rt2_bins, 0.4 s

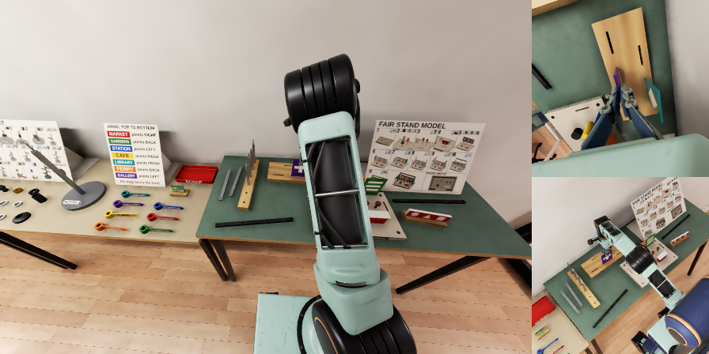R 599 18 115, 0 0 -100, 100 -5 0, 4. Base. Camera 1 140 618, 70 4 -72, 6 -100 0

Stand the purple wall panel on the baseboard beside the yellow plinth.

0 127 127 145 128 128 128 255 128 128 128
